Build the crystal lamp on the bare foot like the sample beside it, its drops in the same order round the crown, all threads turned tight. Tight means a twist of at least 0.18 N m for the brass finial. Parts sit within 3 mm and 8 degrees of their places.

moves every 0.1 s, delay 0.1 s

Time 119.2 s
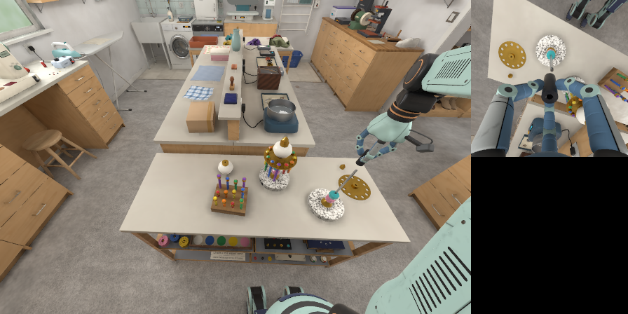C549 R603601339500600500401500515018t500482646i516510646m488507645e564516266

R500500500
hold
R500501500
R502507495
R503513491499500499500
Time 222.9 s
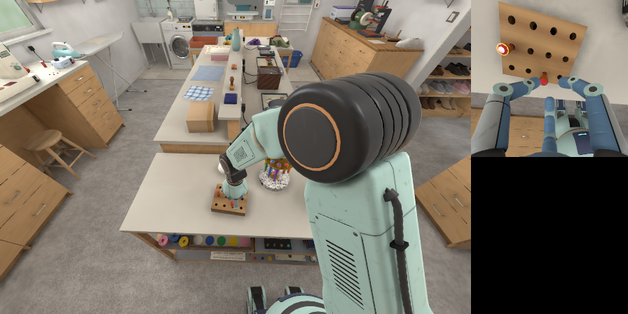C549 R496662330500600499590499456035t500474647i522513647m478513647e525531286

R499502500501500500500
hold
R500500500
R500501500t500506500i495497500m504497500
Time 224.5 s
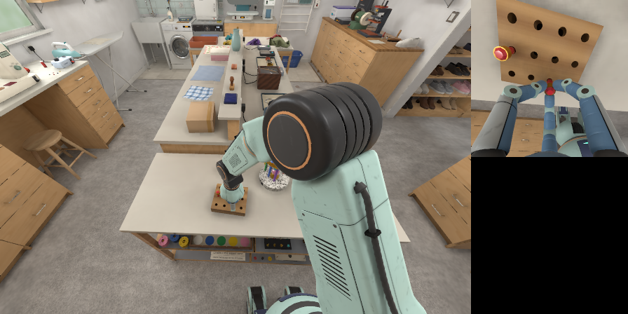C549 R495667330500600500590500456013t500487646i513507646m486508646e524533288

R502472500
R506466500i489494494
R518465500499501500500
R531467500
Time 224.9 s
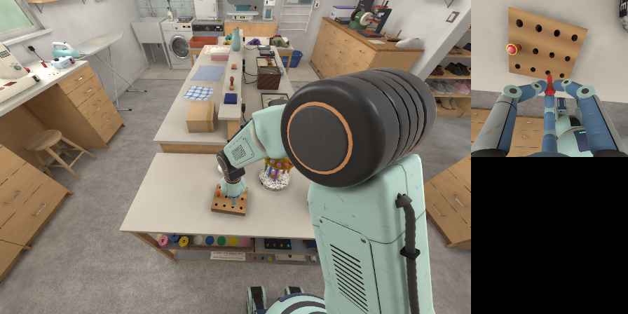C549 R497655330500600500590500456013t500487646i513507646m486508646e527528283

R539469501500501500500
R542469501500502500500
R543471501
R544472501500501499500
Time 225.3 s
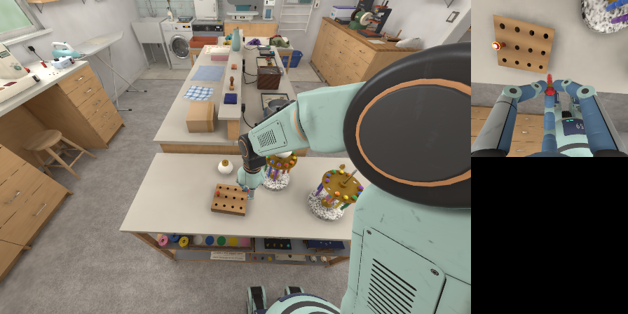C549 R514641330499600500589501454013t500487646i513507646m486508646e538520274

R544473501500502499500
R545473501
R546475501499501499500
R546477501500501499500
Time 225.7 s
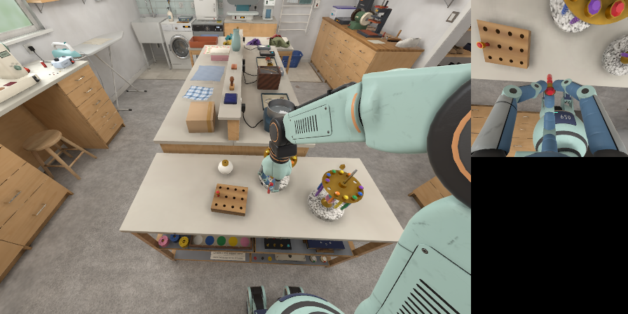C549 R533629331499600500588501452013t500487646i513507646m486508646e546514264

R548479502500502499500
R549481501
R550485501500502499500
R550488501
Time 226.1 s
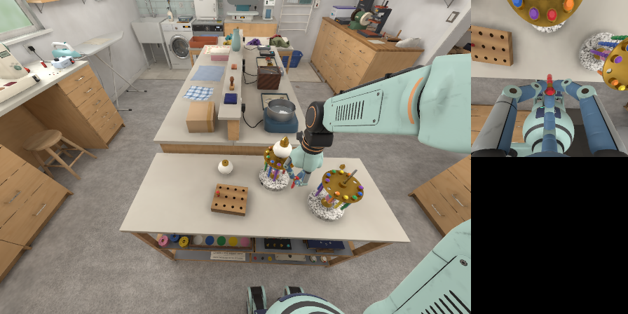C549 R554621331499600500587501450013t500487646i513507646m486508646e551512258

R551491501499501499500
R552495502499501499500
R548500502500502499500
R544503501
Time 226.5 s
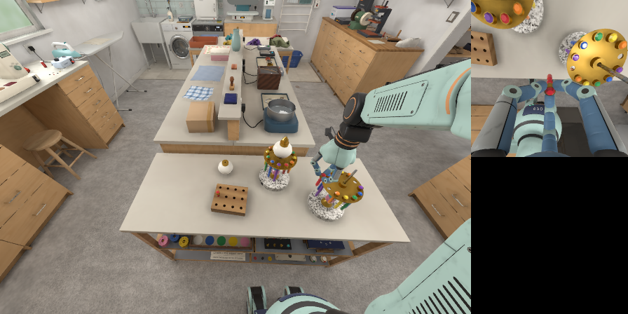C549 R578618332499600500585501448013t500487646i513507646m486508646e556513259

R533504501
R521504500
R510502500
hold
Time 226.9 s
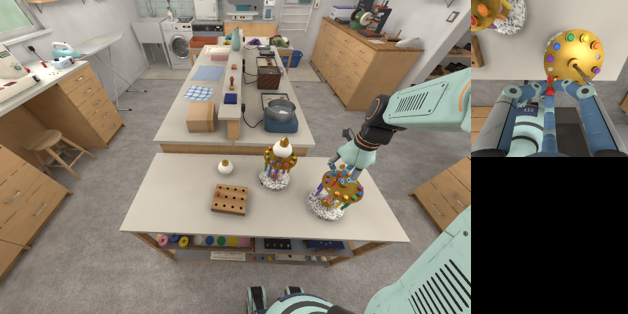C549 R589619332500600500585500447013t500487646i513507646m486508646e559514262

hold
hold
R499507501500501499500t500506497i491495496m509495496
R499514502501501499500i492496497m508496497
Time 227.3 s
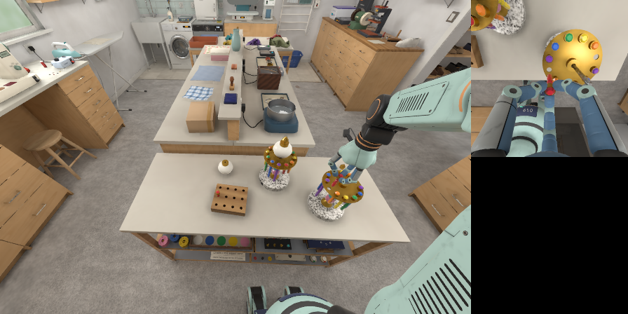C549 R589619332500600500585500447013t500487646i513507646m486508646e559514262

R499516502501500499500t500505498i493496497m507497497
R499515501t500504498i494497497m506497497
R499515500
R500517500i495497497m505497497
